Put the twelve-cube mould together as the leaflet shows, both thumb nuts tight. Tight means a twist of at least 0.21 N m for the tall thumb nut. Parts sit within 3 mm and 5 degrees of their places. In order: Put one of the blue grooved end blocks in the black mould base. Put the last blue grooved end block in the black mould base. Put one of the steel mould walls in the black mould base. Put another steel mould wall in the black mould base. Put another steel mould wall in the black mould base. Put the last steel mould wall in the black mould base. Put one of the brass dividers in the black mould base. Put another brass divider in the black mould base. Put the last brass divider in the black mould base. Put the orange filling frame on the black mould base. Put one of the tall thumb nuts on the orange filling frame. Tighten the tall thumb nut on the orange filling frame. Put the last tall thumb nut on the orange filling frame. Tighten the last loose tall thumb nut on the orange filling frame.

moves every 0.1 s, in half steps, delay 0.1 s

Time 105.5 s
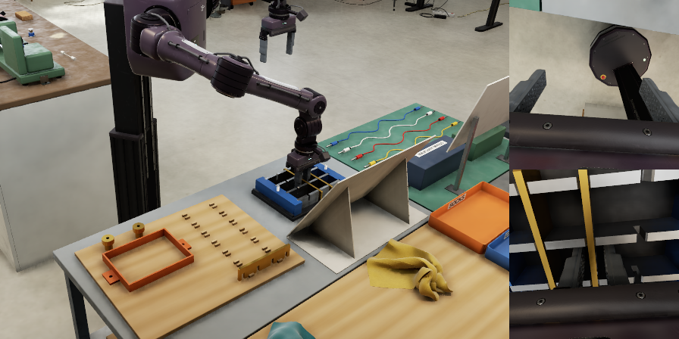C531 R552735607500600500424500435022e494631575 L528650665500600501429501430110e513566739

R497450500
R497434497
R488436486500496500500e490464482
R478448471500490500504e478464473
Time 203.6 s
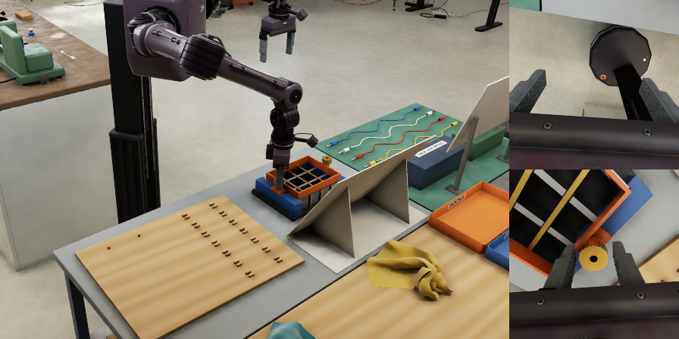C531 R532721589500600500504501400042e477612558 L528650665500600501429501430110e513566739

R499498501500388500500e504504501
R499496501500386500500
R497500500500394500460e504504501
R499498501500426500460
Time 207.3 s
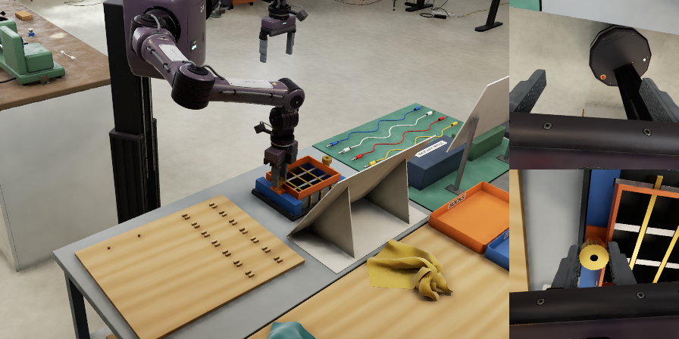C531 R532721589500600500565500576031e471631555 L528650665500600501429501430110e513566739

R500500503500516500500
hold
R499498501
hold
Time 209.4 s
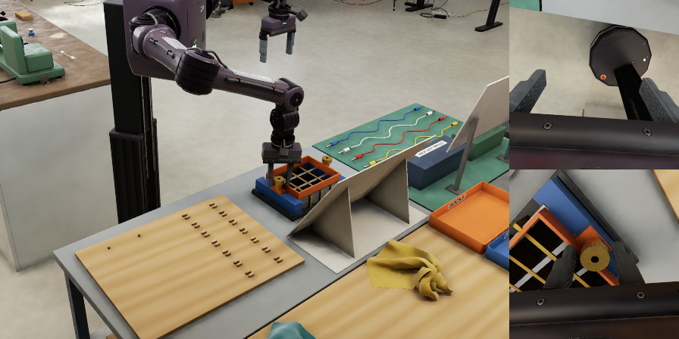C531 R532721589500600500402500481042e474621556 L528650665500600501429501430110e513566739

R497496503500388500500
R499498501500390500500
R499498501500390500500e513480510
R499498501500388500500
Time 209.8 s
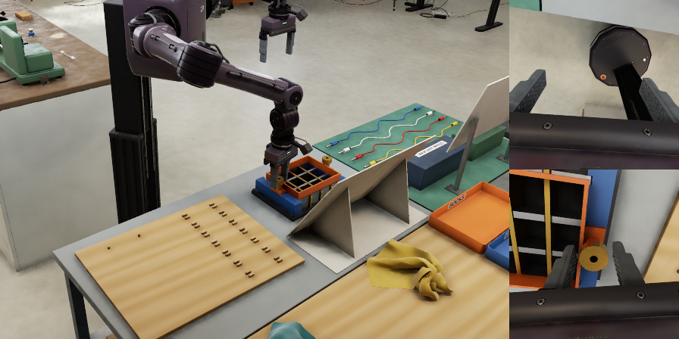C531 R532721589500600500449500414042e475617557 L528650665500600501429501430110e513566739

R500498503500388500500
R499498504500390500500
R497496503500390500500e506492506
R499496501500388500500
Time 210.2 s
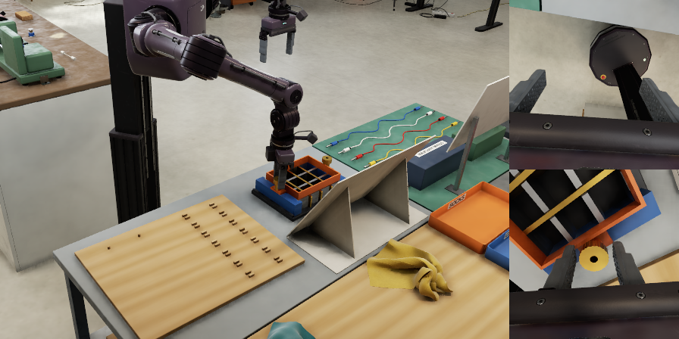C531 R532721590500600500541500409042e477613558 L528650665500600501429501430110e513566739

R499498501500388500500e503500503
R500496503501388499500
R497498503500390500500e503508500
R499498501500396500460
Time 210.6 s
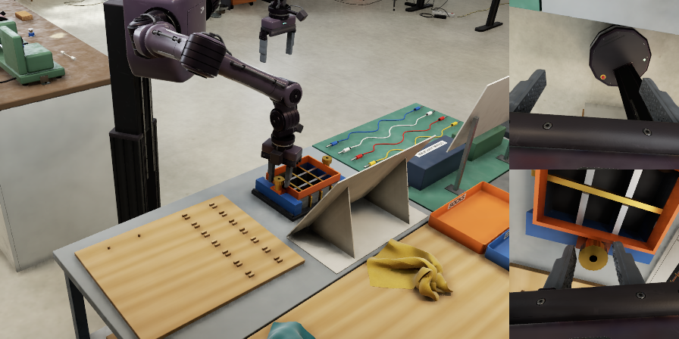C531 R533721590500600500596500471042e477612558 L528650665500600501429501430110e513566739

R497502500500426500460
R499500501500460500460
R499498501500484500500
hold
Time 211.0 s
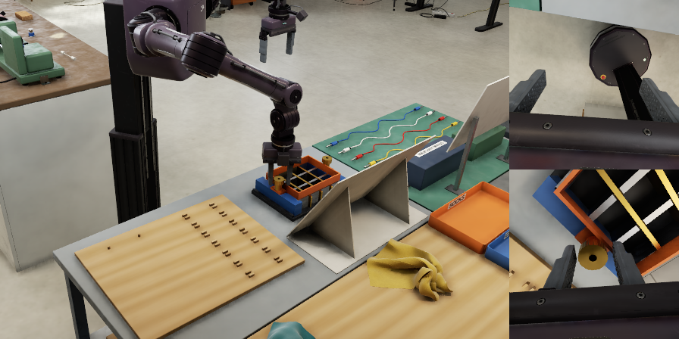C531 R532721589500600500600500508039e478612559 L528650665500600501429501430110e513566739

R500498503499500499468
hold
hold
hold
R500498503500550500500
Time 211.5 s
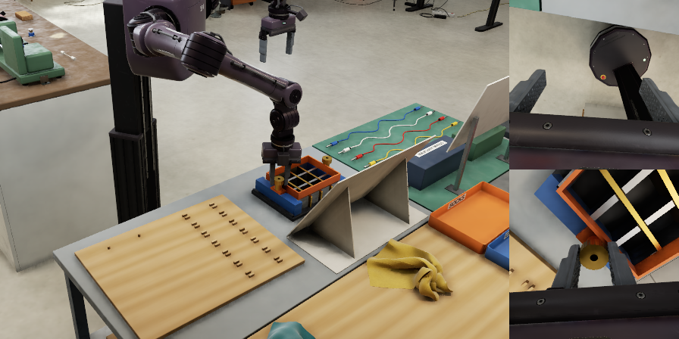C531 R532721589500600500600500508031e478611559 L528650665500600501429501430110e513566739

R500498503500598500500
R500498503500614500500
R501498504500618500500e497520494
R501498504500618500500 Le501502499
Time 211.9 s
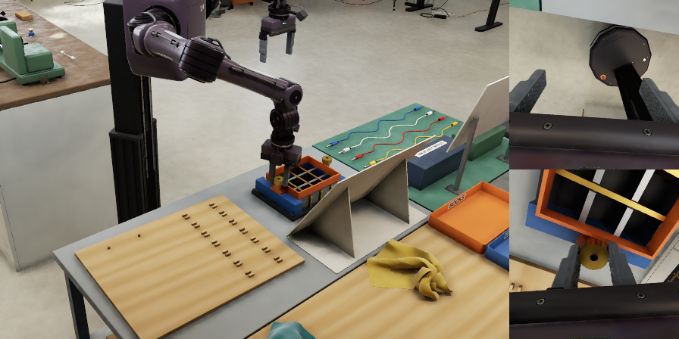C531 R532721589500600500588500453031e476615557 L528650665500600501429501430110e513566739

R503498503500618500500e499520499
R503498503500616500500
R503498503500616500500
R503498503499618499500
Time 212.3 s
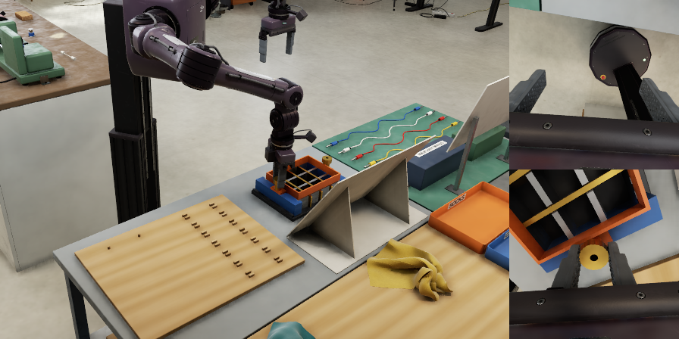C531 R532721589500600500520500402031e475619556 L528650665500600501429501430110e513566739

R503498503499618499500e500516500
R501498501499618499500
R503498500499618499500
R501498501499618499500
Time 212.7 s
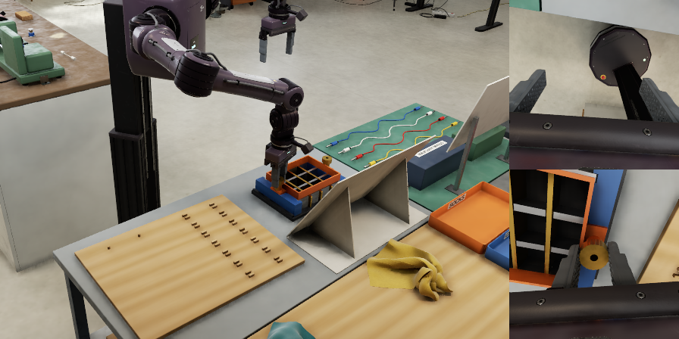C531 R532721590500600500429500430031e473625555 L528650665500600501429501430110e513566739

R501498501500616500500e501512501
R501498501500616500500
R500498500500618500500
R500498500500618500500
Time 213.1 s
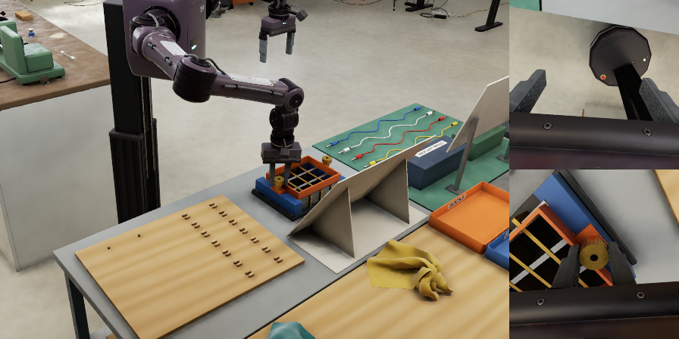C531 R532721590500600500400500498031e472627555 L528650665500600501429501430110e513566739

R500498500499616501500e503504503
R500498500499616501500e507494504
R500498500500618500500
R500498500500618500500e507500504
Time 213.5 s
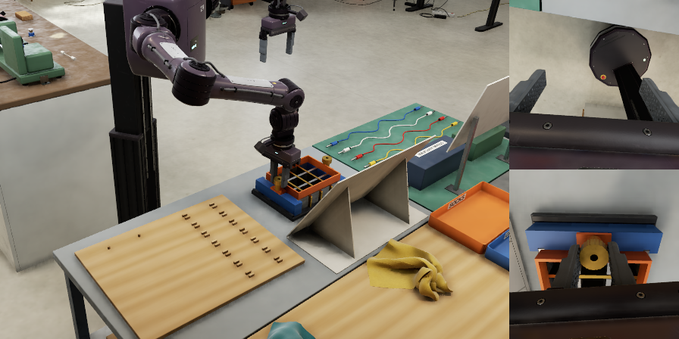C531 R532722590500600500435500576031e472628555 L528650665500600501429501430110e513566739

R499498501500610500500
R499498501500570500500e507498504
hold
hold
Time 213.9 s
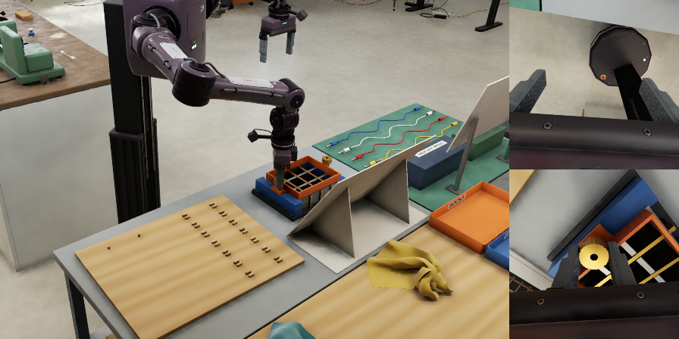C531 R532721589500600500503500600031e472628555 L528650665500600501429501430110e513566739

R499498501500502500500
R499498501500506500500
R499498501500530500500
R499498501500552500500
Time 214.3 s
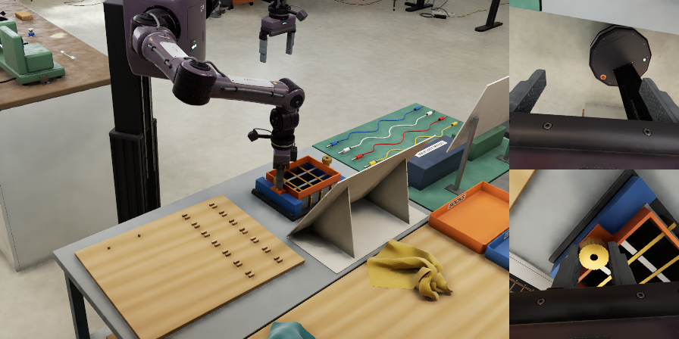C531 R532721589500600500507500600031e472628555 L528650665500600501429501430110e513566739

R497498503500538500500
R497498503500514500500
hold
hold
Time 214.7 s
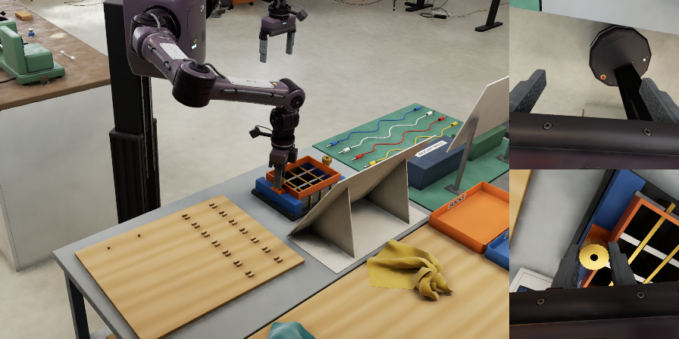C531 R532721589500600500529500596031e472629555 L528650665500600501429501430110e513566739

hold
hold
R497498503
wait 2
R497498503500540500500
R497498503500572500500
R497498503500552500500
hold
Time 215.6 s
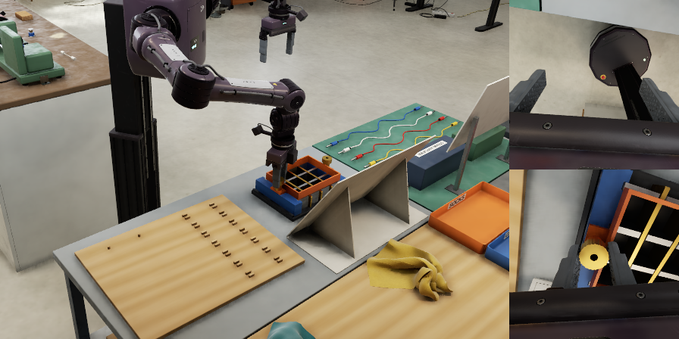C531 R532721589500600500557500582031e471631555 L528650665500600501429501430110e513566739

R499498501500506500500
hold
hold
R499498501499502499515
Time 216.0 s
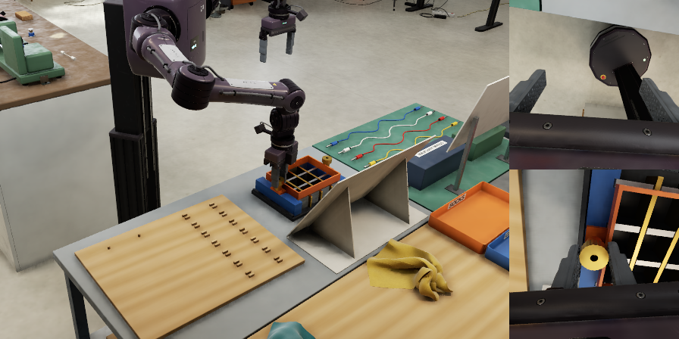C531 R532721589500600500559500581031e471631555 L528650665500600501429501430110e513566739

hold
hold
hold
R497496503500500500500
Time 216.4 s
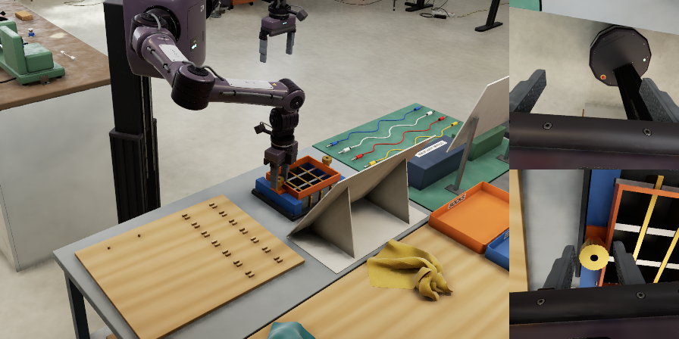C531 R532721589500600500560500580046e471631555 L528650665500600501429501430110e513566739

R497484503500494500500
R500468503500486500500e506474500
R499452504500478500500e508454500
R493444507500470500500e507444498
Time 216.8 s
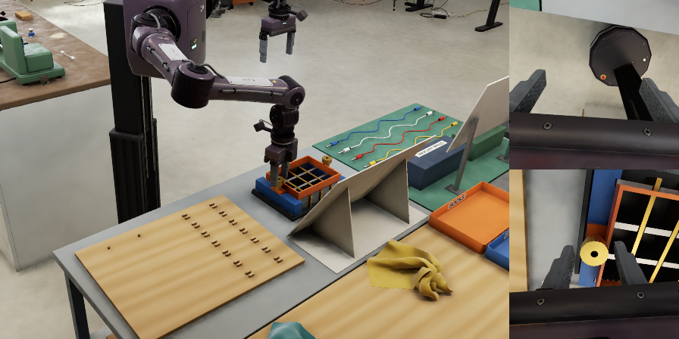C531 R532718589500600500555500583046e471628554 L528650665500600501429501430110e513566739

R485448513500466500500e503448500 Le503502497
R478458520500466500520e499454501
R475472523499466501500e500466503 Le501502499
R475478523499466501500e503472503
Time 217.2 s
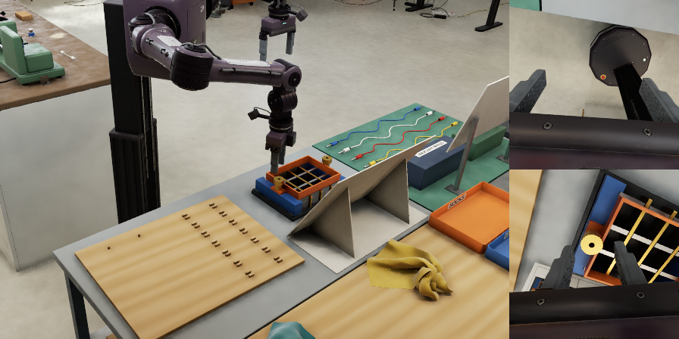C531 R529708592500600500534500594046e470617554 L528650665500600501429501430110e513567739

R475482523500464500500e501468504
R475486523500464500500e499466504
R472482523500464500500
R471480524500466500500
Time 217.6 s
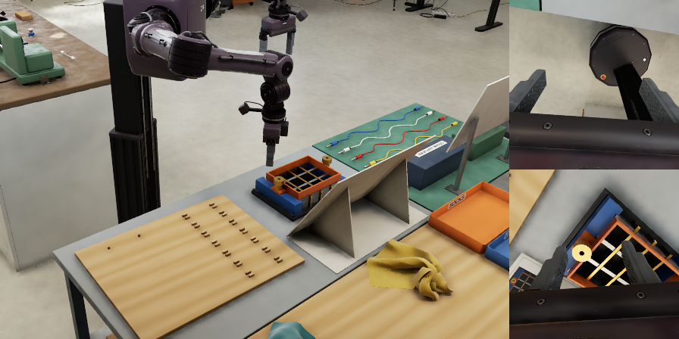C531 R524704596500600500507500600066e470610554 L528650665500600501429501430110e513566739

R475482520500474500500e499488501
R482488516500484500500e501484504
R490494510500492500500
hold
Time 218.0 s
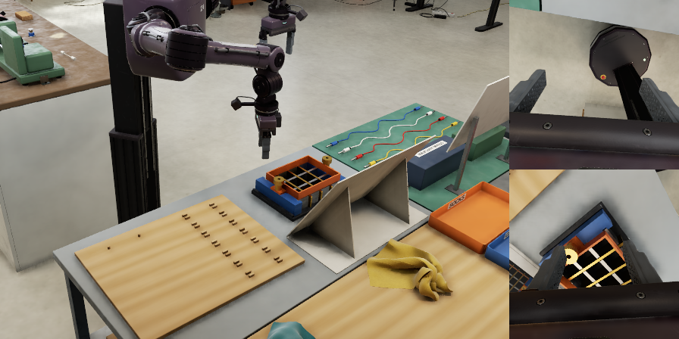C531 R519700600501600500487500599066e468607554 L528650665500600501429501430110e513566739

R497498503
hold
hold
hold
